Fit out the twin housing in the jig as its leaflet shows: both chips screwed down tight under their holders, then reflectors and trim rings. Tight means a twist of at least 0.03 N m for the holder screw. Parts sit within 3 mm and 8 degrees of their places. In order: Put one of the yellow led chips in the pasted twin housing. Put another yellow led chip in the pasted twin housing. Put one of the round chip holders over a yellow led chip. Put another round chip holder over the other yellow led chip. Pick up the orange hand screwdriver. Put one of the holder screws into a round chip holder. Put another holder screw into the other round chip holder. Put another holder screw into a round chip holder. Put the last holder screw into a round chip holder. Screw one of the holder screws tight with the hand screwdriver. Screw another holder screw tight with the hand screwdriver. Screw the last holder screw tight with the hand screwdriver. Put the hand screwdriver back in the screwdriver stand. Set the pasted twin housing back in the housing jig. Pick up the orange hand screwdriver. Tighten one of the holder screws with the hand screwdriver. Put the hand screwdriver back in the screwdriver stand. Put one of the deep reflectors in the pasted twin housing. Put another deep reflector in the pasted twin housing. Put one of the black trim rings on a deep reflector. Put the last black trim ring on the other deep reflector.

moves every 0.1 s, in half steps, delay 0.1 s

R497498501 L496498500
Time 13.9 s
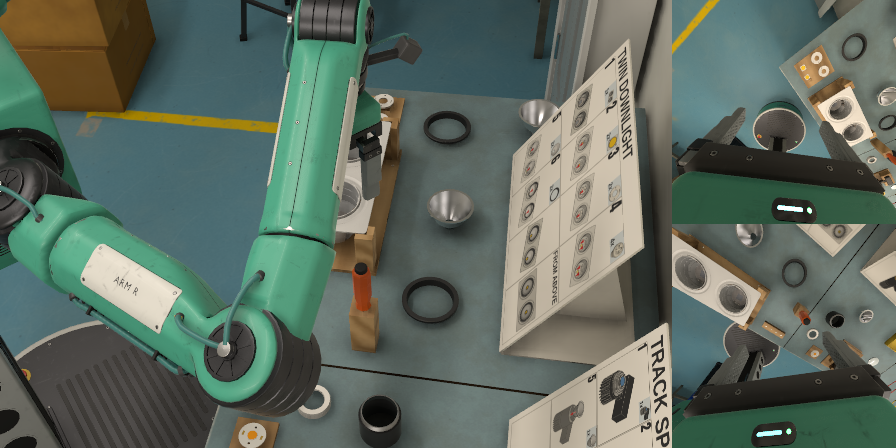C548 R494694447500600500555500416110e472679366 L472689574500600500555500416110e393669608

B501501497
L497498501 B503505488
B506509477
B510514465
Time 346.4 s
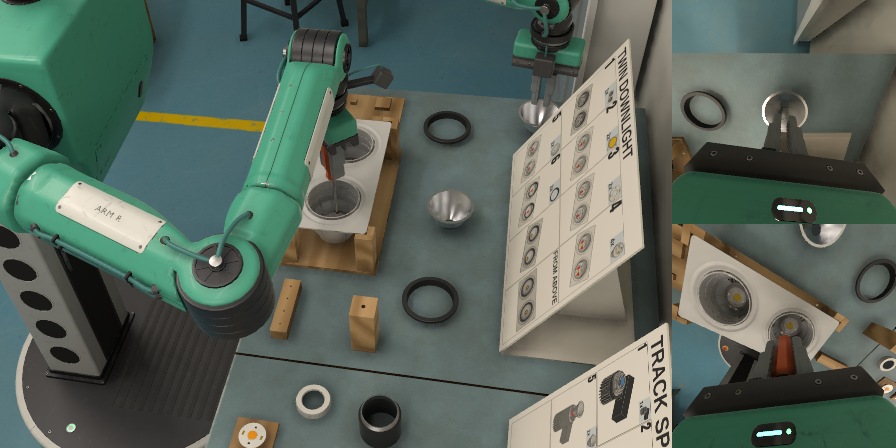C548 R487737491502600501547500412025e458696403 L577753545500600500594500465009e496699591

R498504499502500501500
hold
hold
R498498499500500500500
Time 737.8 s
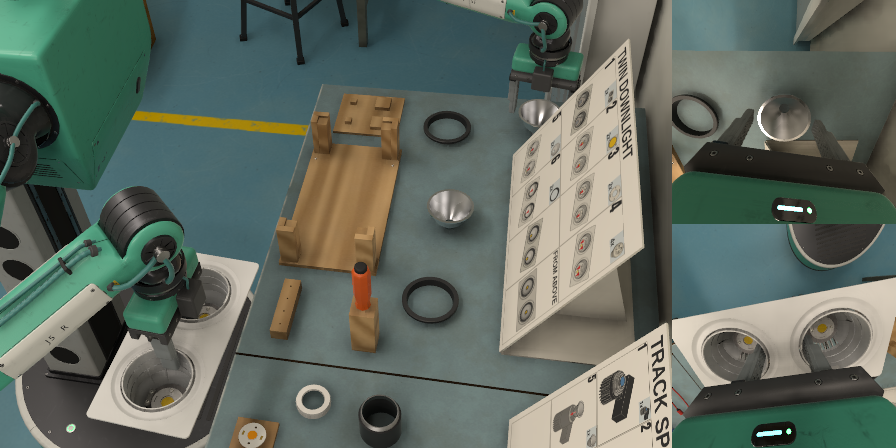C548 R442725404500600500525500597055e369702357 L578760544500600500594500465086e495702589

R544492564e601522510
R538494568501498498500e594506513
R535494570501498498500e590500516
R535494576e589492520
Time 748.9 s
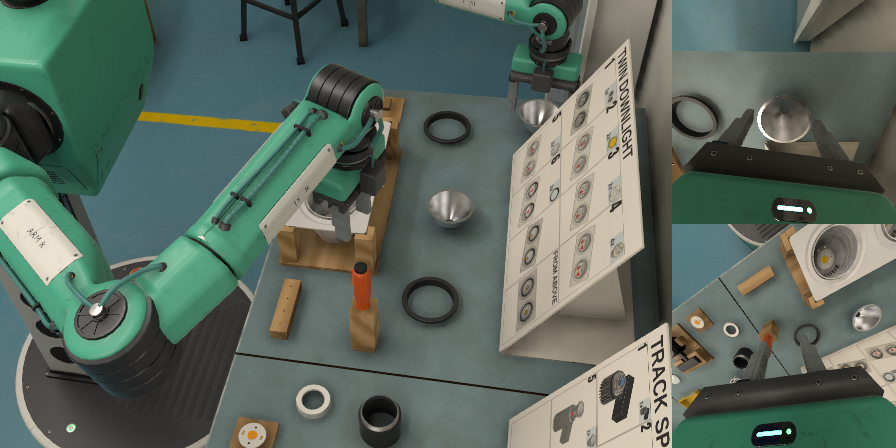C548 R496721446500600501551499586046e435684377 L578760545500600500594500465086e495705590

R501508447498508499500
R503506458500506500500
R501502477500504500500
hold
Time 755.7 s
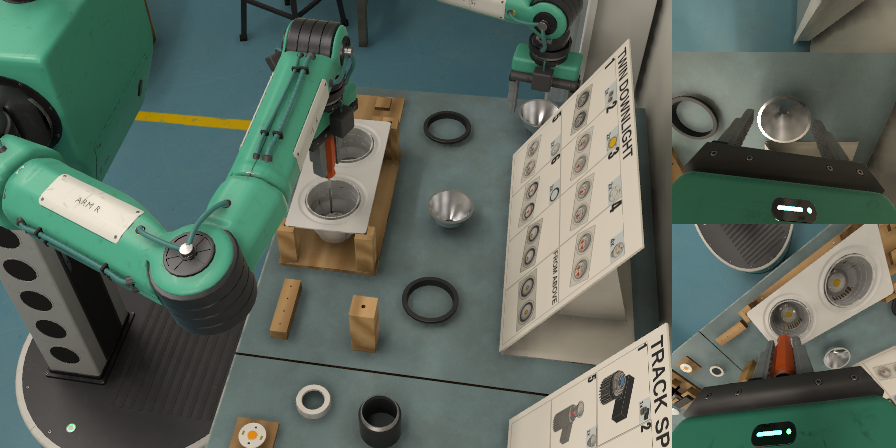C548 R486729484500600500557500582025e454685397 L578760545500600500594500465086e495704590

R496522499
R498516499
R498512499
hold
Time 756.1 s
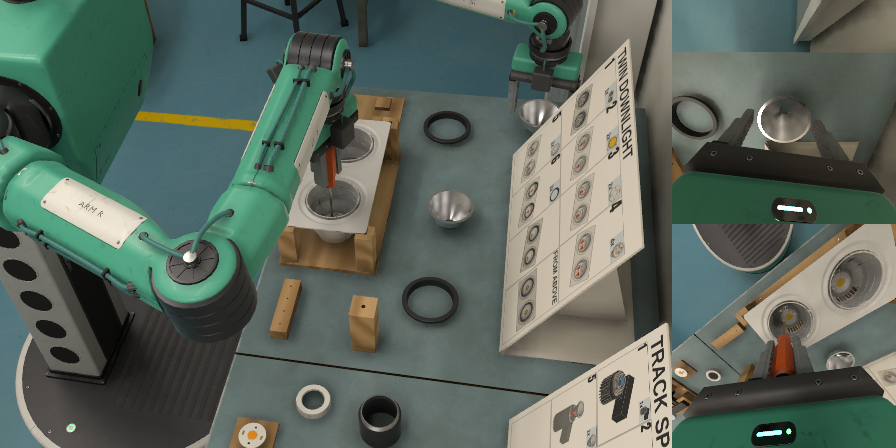C548 R485734484500600500557500582025e454688397 L578760545500600500594500465086e495704590

hold
hold
hold
hold
R498498499
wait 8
R498496499
hold
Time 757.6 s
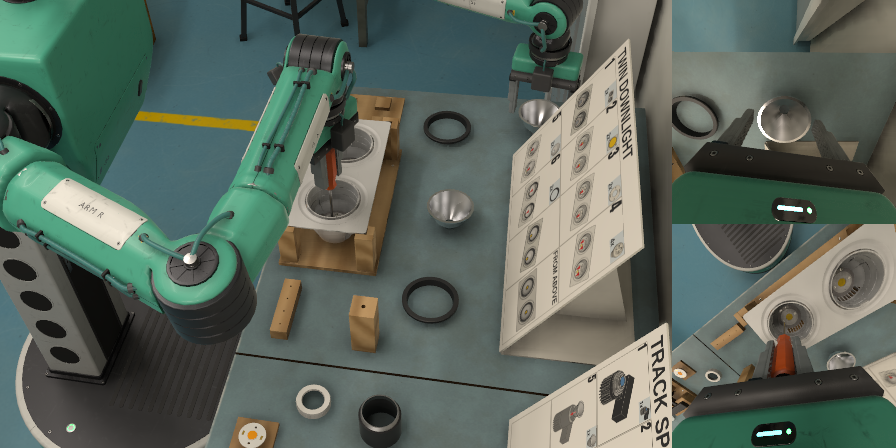C548 R485734484500600500557500582025e454688397 L578760545500600500594500465086e495704590

R498496499
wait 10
R497498501
R497500501
hold
R498502499
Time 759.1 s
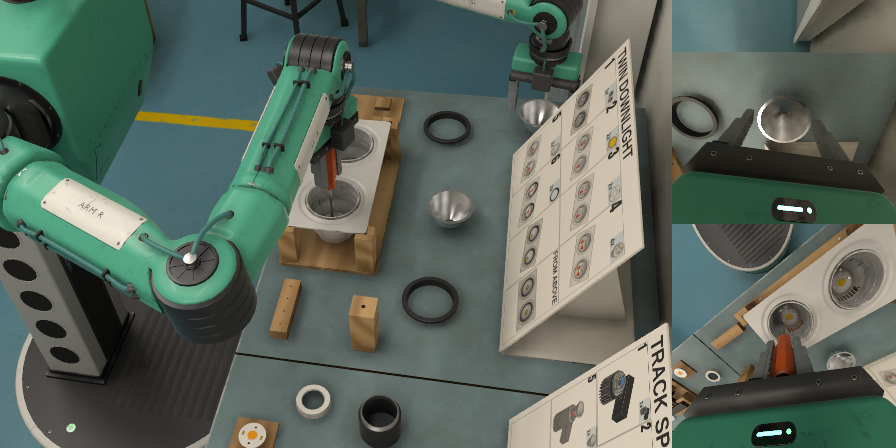C548 R485734484500600500557500582025e454688397 L578760545500600500594500465086e495704590

hold
R498502499
hold
R497502501
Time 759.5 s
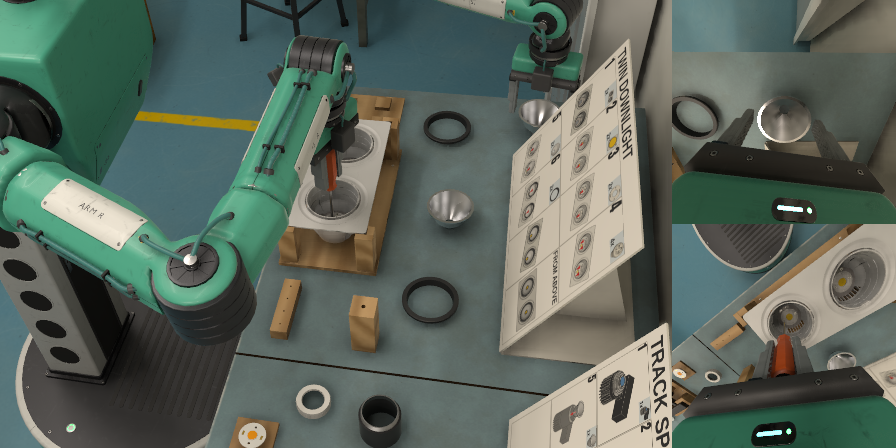C548 R485735483500600500557500582025e454689397 L578760545500600500594500465086e495704590

R497502501
hold
R498500499
R498502499
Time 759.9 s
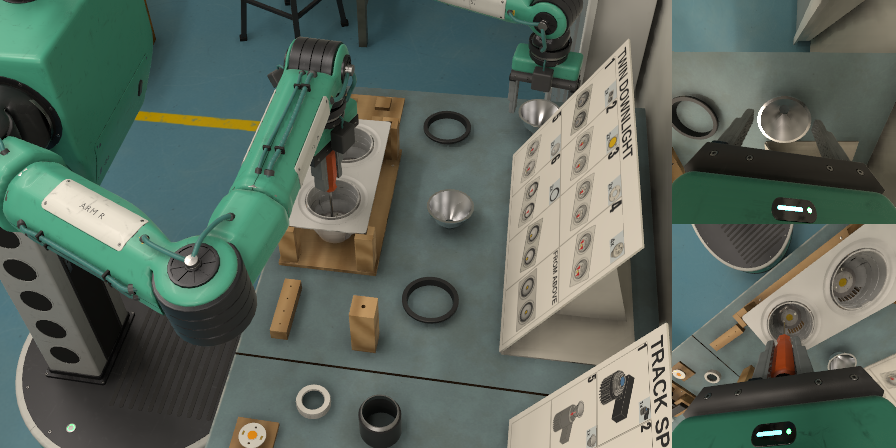C548 R485736484500600500557500582025e454689397 L578760545500600500594500465086e495704590

hold
R497502501
R497502501
R498502499
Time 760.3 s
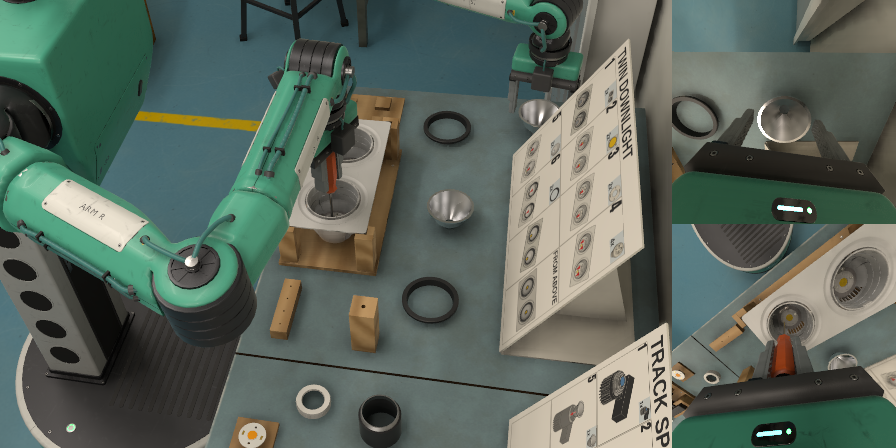C548 R485736484500600500557500582025e454689397 L578760545500600500594500465086e495704590

R498502499
hold
R497502501
hold
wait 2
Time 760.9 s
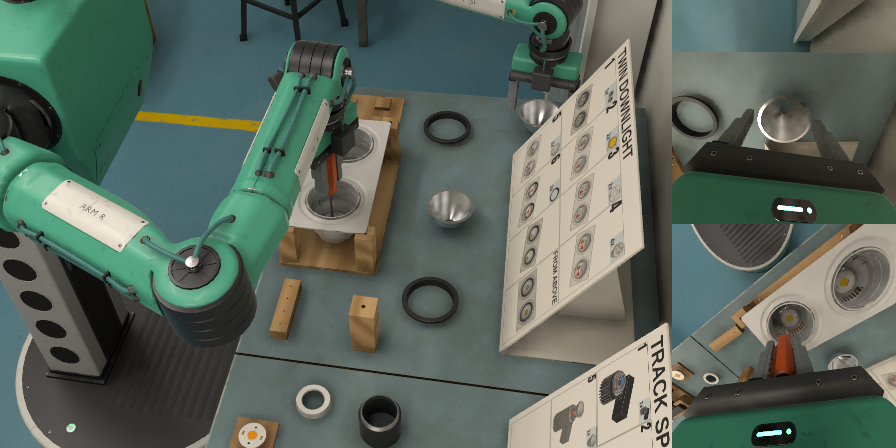C548 R485737484500600499557500582025e454690397 L578760545500600500594500465086e495704590

hold
hold
R498498499
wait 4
R497500501
hold
R497502501
hold
hold
R498504499
R498502499
hold
R500502500
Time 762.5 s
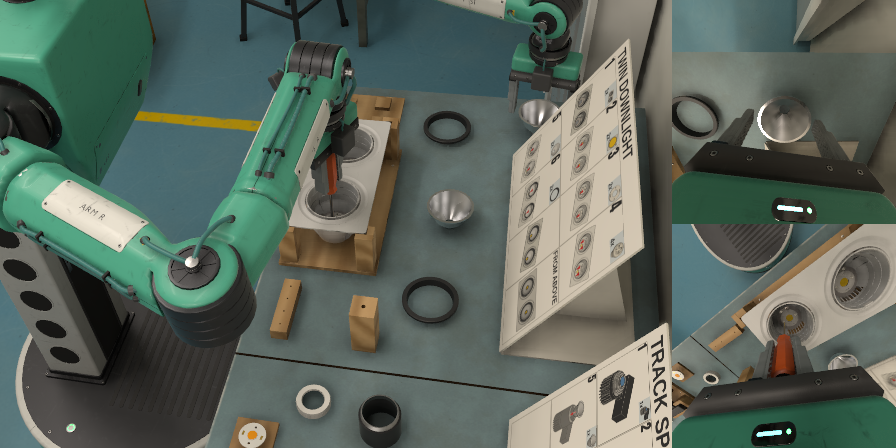C548 R485737483500600500557500582025e454690397 L578760545500600500594500465086e495704590

hold
R498502499
hold
R497502501
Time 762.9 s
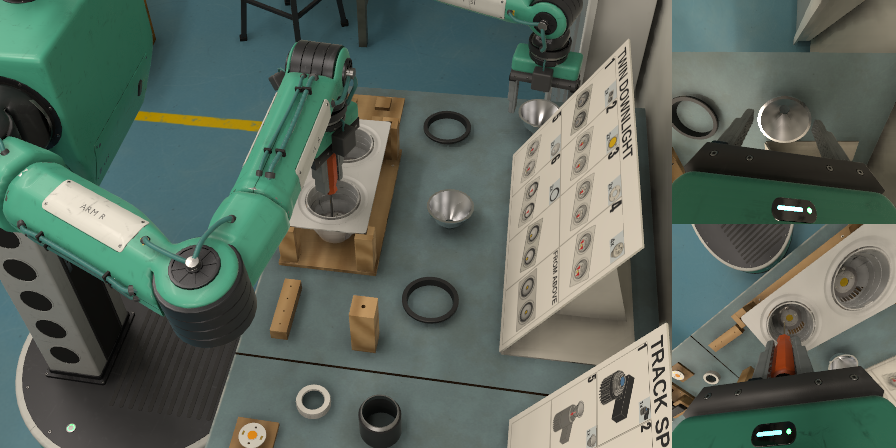C548 R486737484500600500557500582025e454690397 L578760545500600500594500465086e495704590

hold
R497502501
hold
hold
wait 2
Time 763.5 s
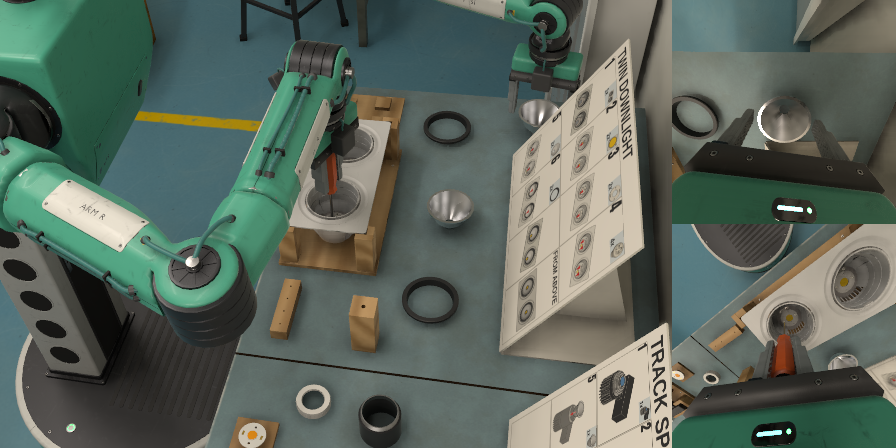C548 R485737484500600499557500582025e454690397 L578760545500600500594500465086e495704590

hold
hold
R498502499
hold
R496502499
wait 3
R497502501
hold
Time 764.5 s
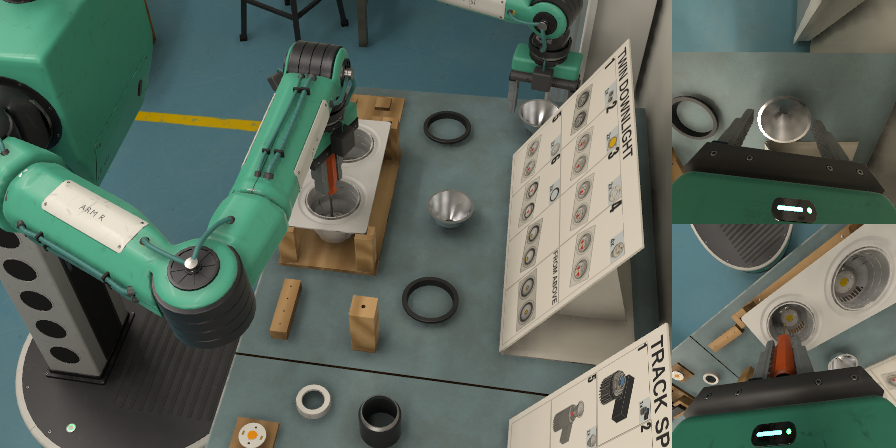C548 R485737483500600500557500582025e454690396 L578760545500600500594500465086e495704590

R499502502
hold
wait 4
R498502499
hold
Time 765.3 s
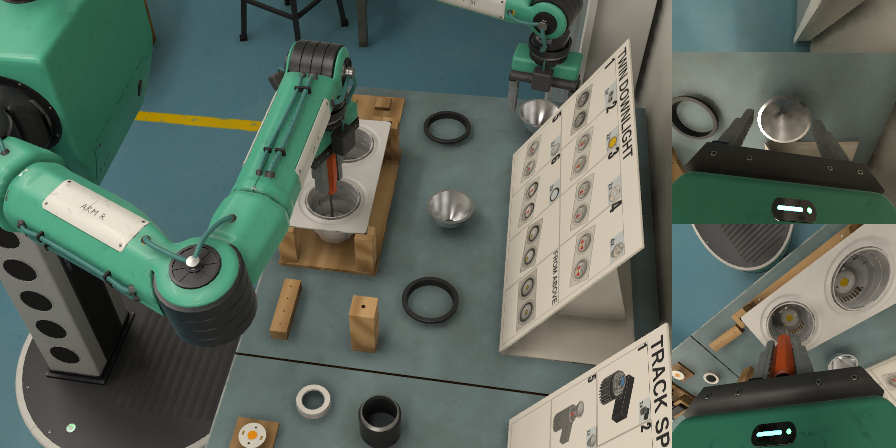C548 R486737484500600499557501582025e454690397 L578760545500600500594500465086e495704590

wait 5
R498498499
R498496499
R498494499
R499492502499500502500
R499492502
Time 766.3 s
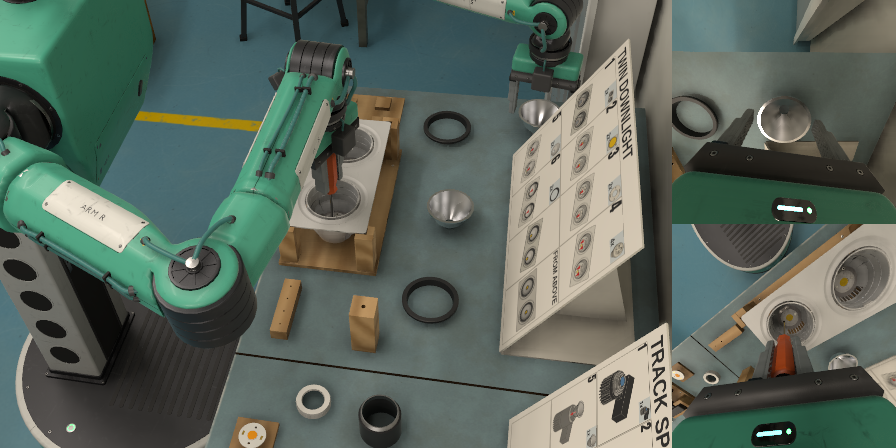C548 R486737483500600500557500582025e454690397 L578760545500600500594500465086e495704590

hold
R498498499
hold
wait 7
R498502499
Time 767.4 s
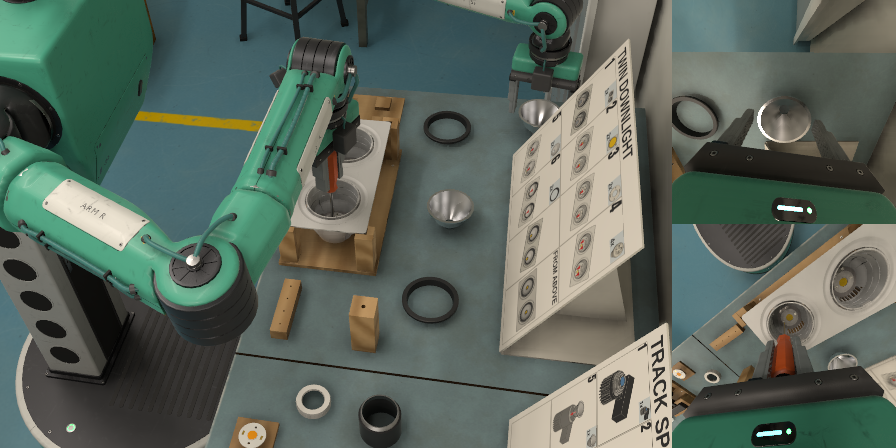C548 R486736484499600499557501582025e454689397 L578760545500600500594500465086e495704590

hold
R497504501
R497504501
R497504501
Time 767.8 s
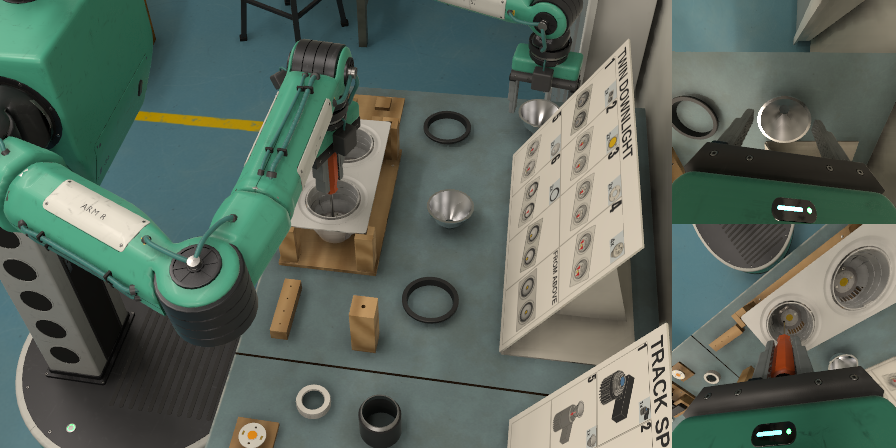C548 R486737484499600499557501582025e454690397 L578760545500600500594500465086e495704590

R498504499
hold
R498498499
hold
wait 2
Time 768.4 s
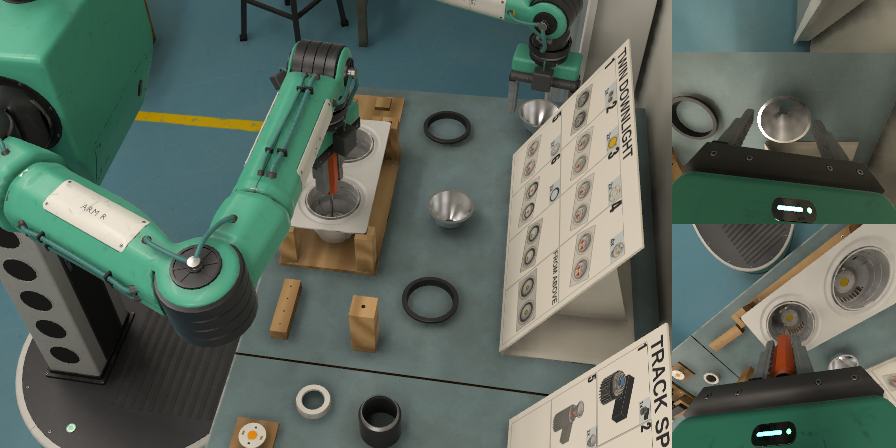C548 R486737484499600499557501582025e454690397 L578760545500600500594500465086e495704590

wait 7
R498500499
R498502499
R498504499
R498504499500504500500
R498502499500510500500
R498502499500514500500
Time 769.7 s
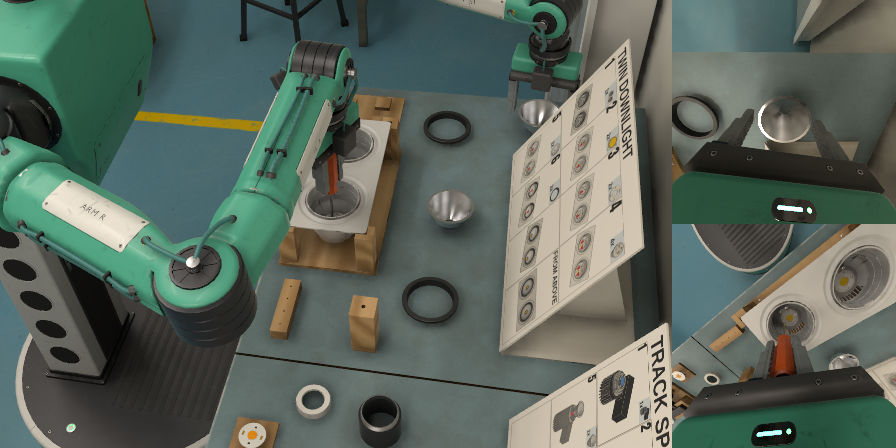C548 R486737484499600500559501581025e454690397 L578760545500600500594500465086e495704590

R498502499500516500500
R498502499500518500500
R498502499500518500500
R497502501498516499500
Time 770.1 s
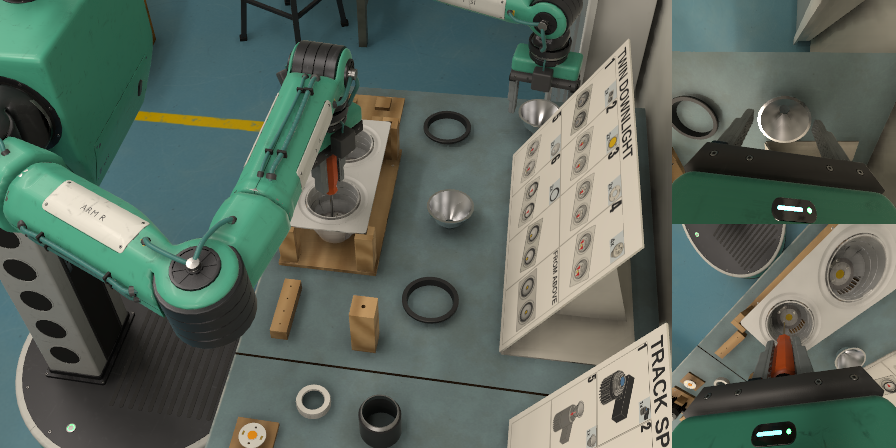C548 R486737483499600500568501573025e454690397 L578760545500600500594500465086e495704590

R497502501498516499500
R498502499500518500500
R497502501500518500500
R497502501500516500500
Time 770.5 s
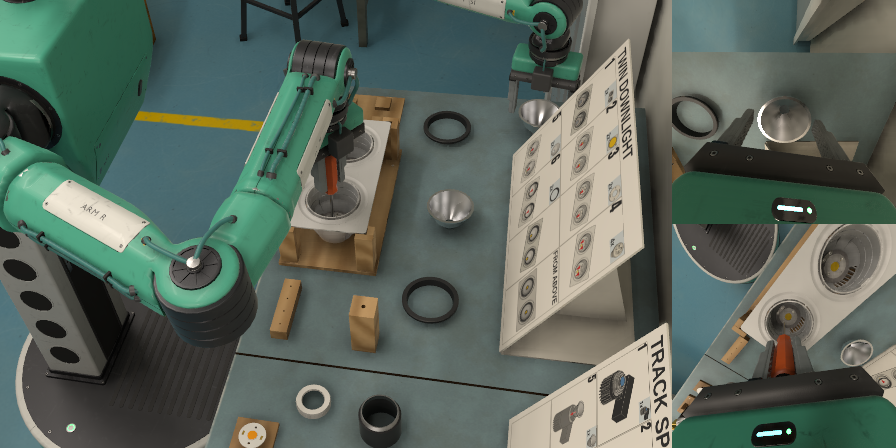C548 R486737484499600500577501564025e454690397 L578760545500600500594500465086e495704590

R498502499500516500500
R497502501500518500500
R498502499500518500500
R498502499500516500500
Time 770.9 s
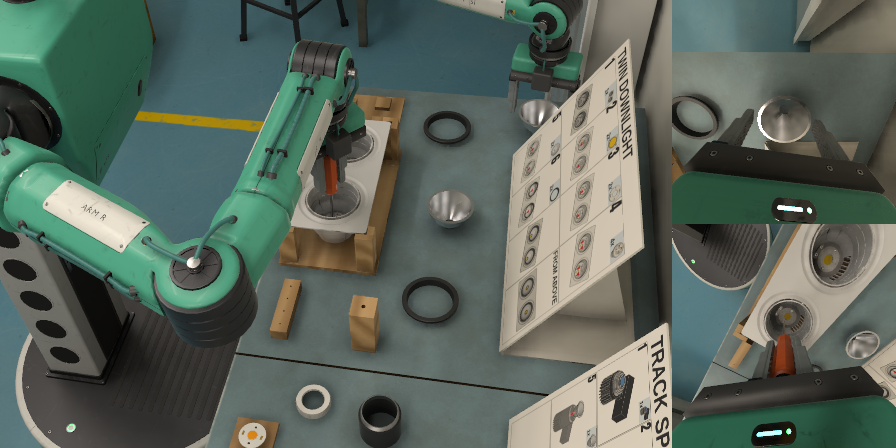C548 R486737484499600499584501555025e454690397 L578760545500600500594500465086e495704590

R497502501500518500500
R498502499500518500500
R498502499500516500500
R498502499500516500500
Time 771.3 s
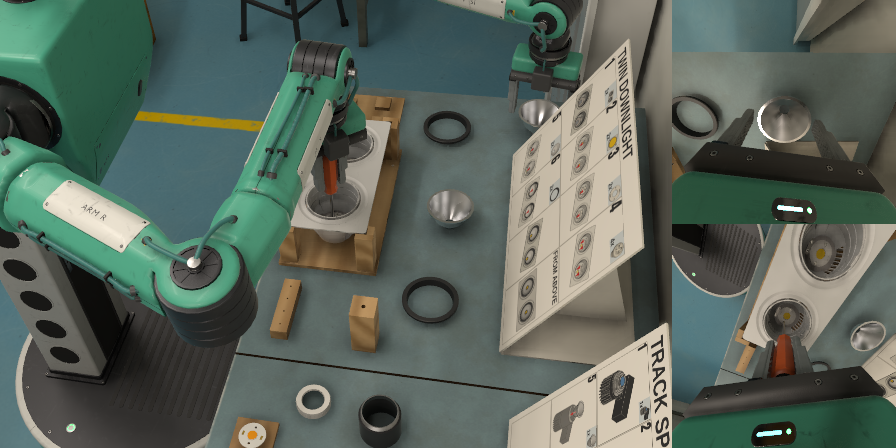C548 R486737484499600500590501544025e454690397 L578760545500600500594500465086e495704590

R496502499501518498500
R496502499501518498500
R498502499500516500500
R500502500499516502500
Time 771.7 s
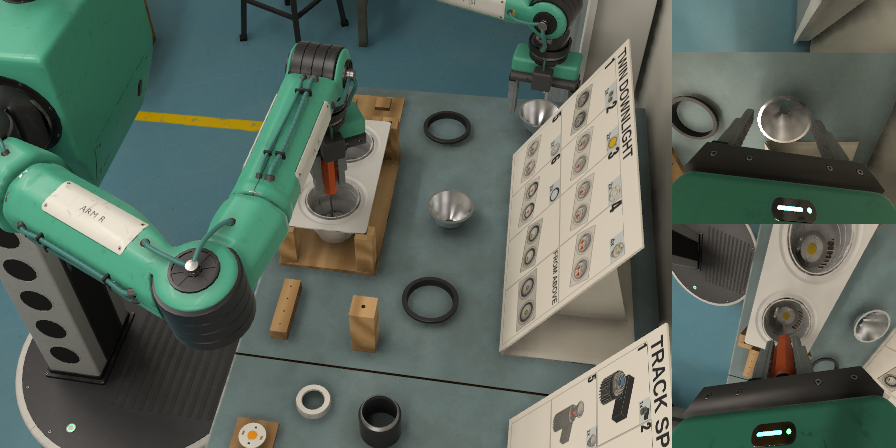C548 R486737483500600501595500533025e454691396 L578760545500600500594500465086e495704590

R497502503498516499500
R497502503498518499500
R497502501500518500500
R498502499502518501500
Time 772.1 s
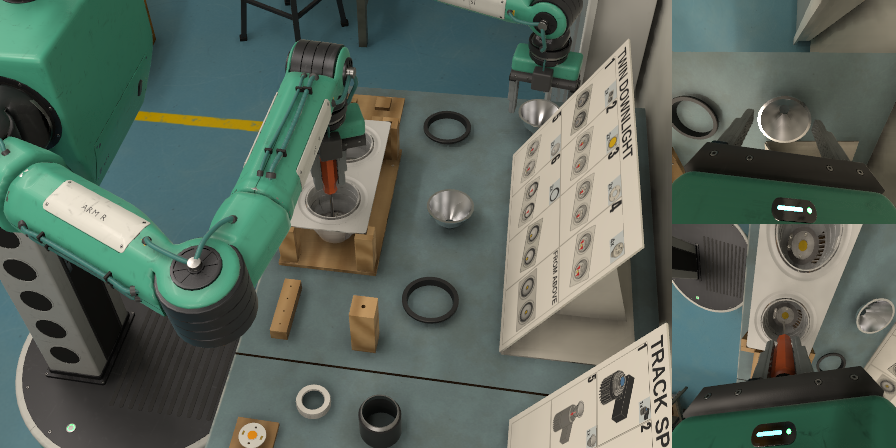C548 R486737484499600499598501521025e454690397 L578760545500600500594500465086e495704590

R499502497502516501500
R498502499500516500500
R498502499500518500500
R497502501498518499500
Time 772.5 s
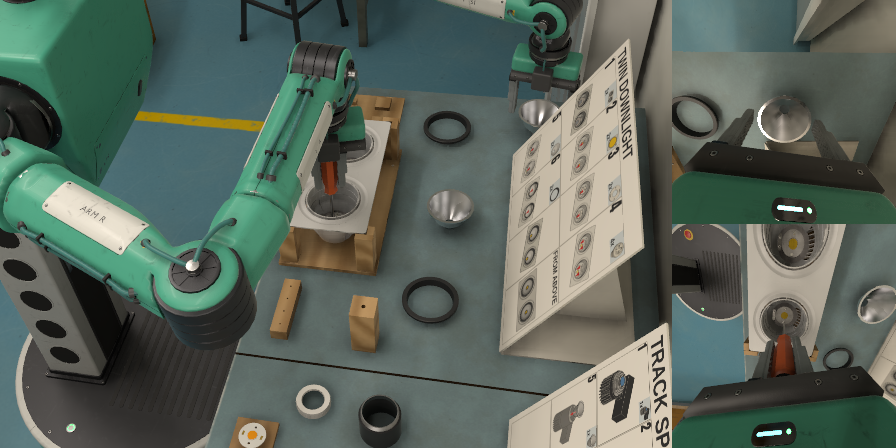C548 R486737484499600500600501509025e454691397 L578760545500600500594500465086e495704590

R498502499500516500500
R498502499500516500500
R498502499500518500500
R497502503498516499500
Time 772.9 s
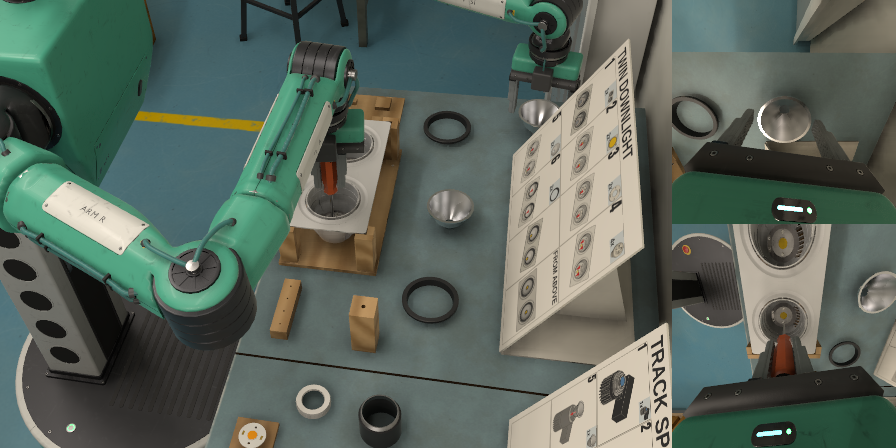C548 R486737484499600501600501497025e454691397 L578760545500600500594500465086e495704590

R497502503498516499500
R497502501500516500500
R498502499502518501500
R499502497502518501500
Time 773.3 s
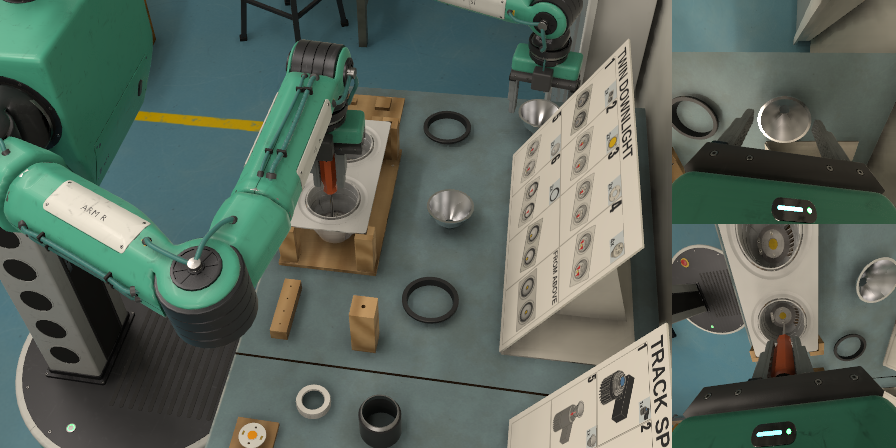C548 R486737484499600500599501485025e454691397 L578760545500600500594500465086e495704590

R498502499500516500500
R498502499500516500500
R498502499500518500500
R498502499500518500500
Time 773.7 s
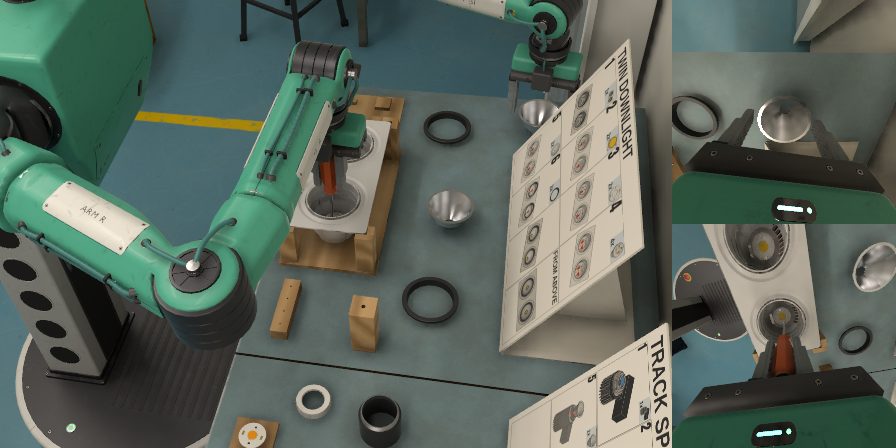C548 R486737484499600501596501473025e454691397 L578760545500600500594500465086e495704590

R497502501498516499500
R497502501498516499500
R498502499500518500500
R497502501500518500500
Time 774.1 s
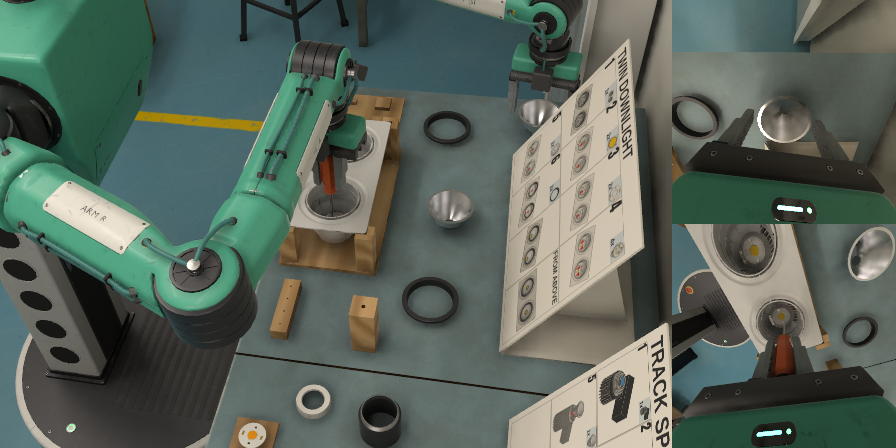C548 R486737484499600500592501461025e454691397 L578760545500600500594500465086e495704590

R496502499501516498500
R498502499500516500500
R498502499500518500500
R498502499500518500500
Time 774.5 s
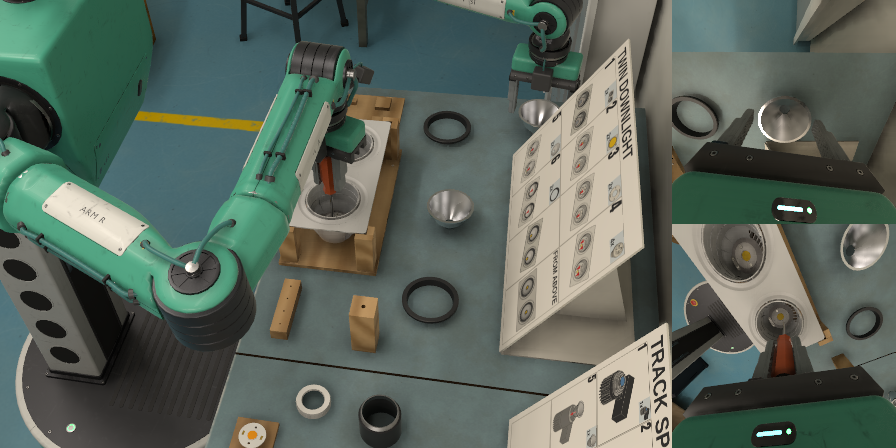C548 R486737484499600501587501450025e454691396 L578760545500600500594500465086e495704590

R498502499500516500500
R498502499500516500500
R497502501498518499500
R497502503498518499500
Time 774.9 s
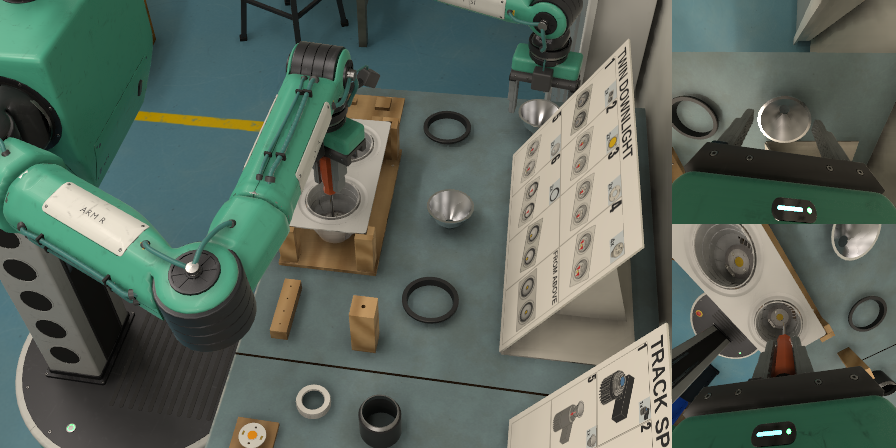C548 R486737484500600501580501440025e454691396 L578760545500600500594500465086e495704590

R497502501500516500500
R497502501500516500500
R497502501500518500500
R498502499500518500500
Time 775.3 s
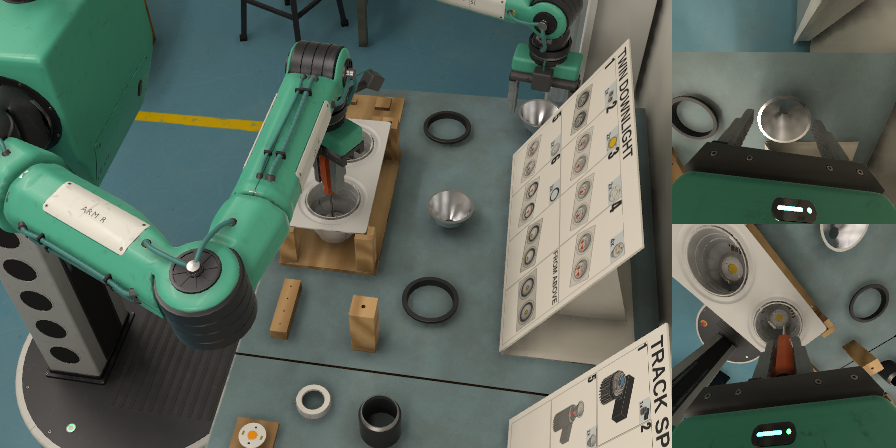C548 R486737484500600500572500431025e454691397 L578760545500600500594500465086e495704590

R499502497502516501500
R498502499500518500500
R498502499500518500500
R498502499500516500500
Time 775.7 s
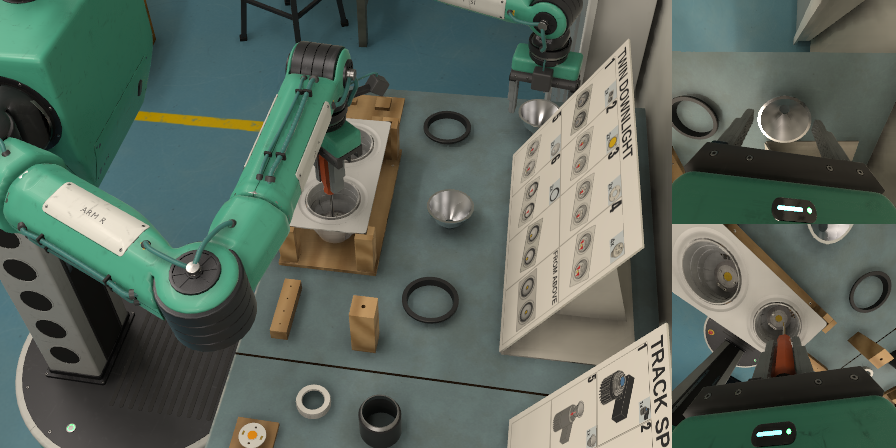C548 R486737484500600501563501422025e454691397 L578760545500600500594500465086e495704590

R498502499500516500500
R497502501498518499500
R497502501498518499500
R498502499500516500500
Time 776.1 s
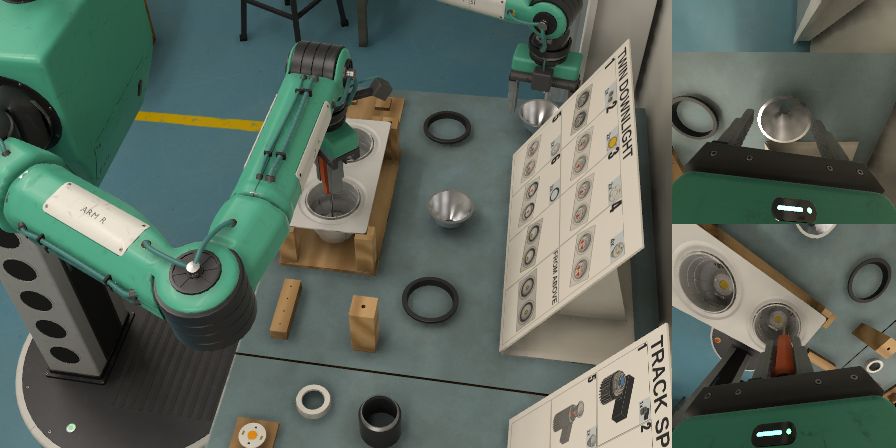C548 R486737484500600500553500415025e454691397 L578760545500600500594500465086e495704590

R498502499500516500500
R498502499500518500500
R498504499500518500500
R498502499500516500500
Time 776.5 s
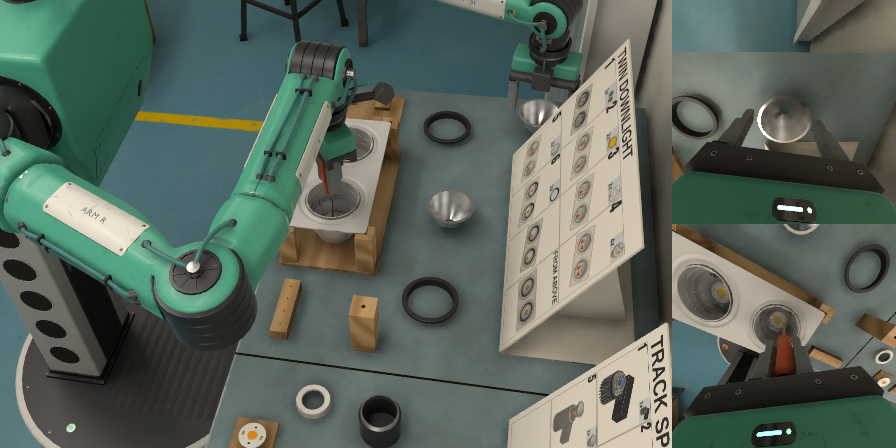C548 R486737484500600501542501409025e454691397 L578760545500600500594500465086e495704590

R496502499501516498500
R498502499500518500500
R498502499500518500500
R497502501498516499500
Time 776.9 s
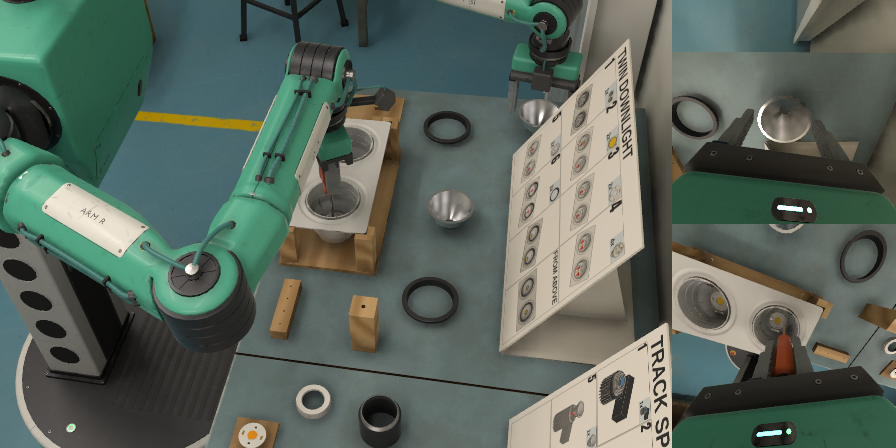C548 R486737484500600501531501405025e454692396 L578760545500600500594500465086e495704590

R497502501498516499500
R498502499500516500500
R497502501500518500500
R498502499500518500500
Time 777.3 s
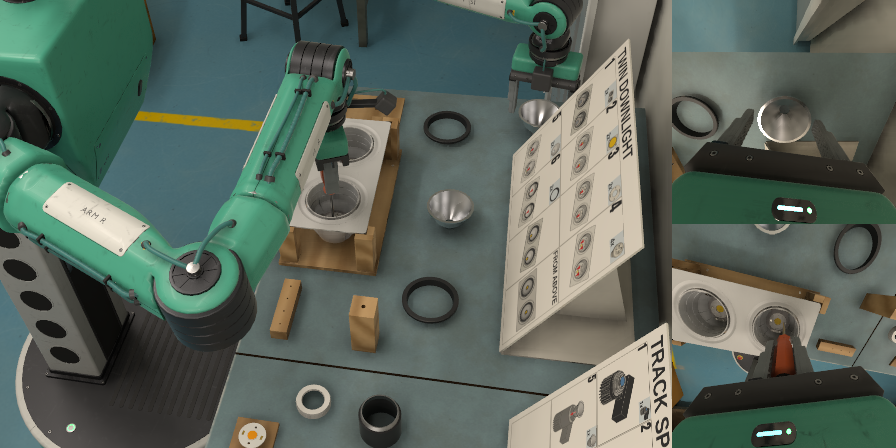C548 R486737484500600501520501402025e454692397 L578760545500600500594500465086e495704590

R498502499500516500500
R498502499500516500500
R498502499500518500500
R497502501498518499500
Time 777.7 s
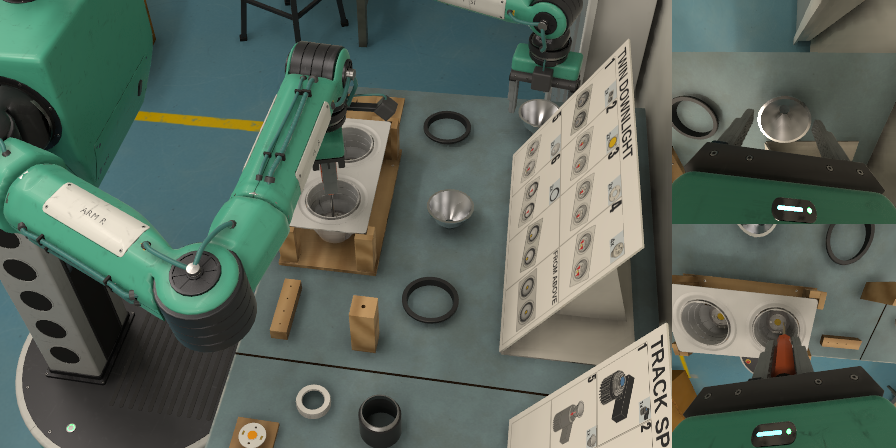C548 R486737484500600501508501400025e454692397 L578760545500600500594500465086e495704590

R498502499500516500500
R498502499500516500500
R498502499500518500500
R497502501498518499500
